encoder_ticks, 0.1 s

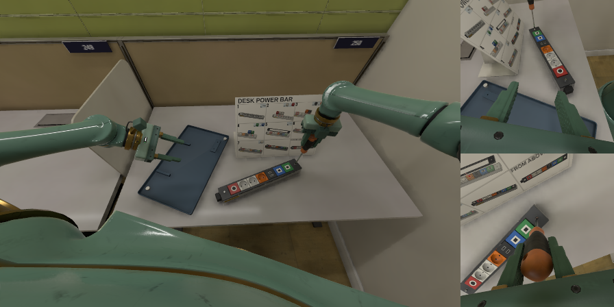R joints 90 22 -106 64 119 -86 61, 572 -173 956, 0 -1 -100, 10 -100 1, 33. L joints -10 84 -14 118 138 -38 -86, 374 278 999, 34 -75 -57, -94 -19 -30, 55. Torso joints 399. Base. Head 16 54. Camera 116 20 1426, 56 16 -81, 27 -96 0
3075,2296,836,2772,3403,1069,2745,33,1935,2999,1891,3394,3614,1619,1073,55,399,0,0,2048,2227,2667

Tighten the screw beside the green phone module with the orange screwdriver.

3102,2290,779,2776,3433,1115,3056,23,1939,2996,1888,3393,3610,1616,1078,55,399,0,0,2048,2228,2667
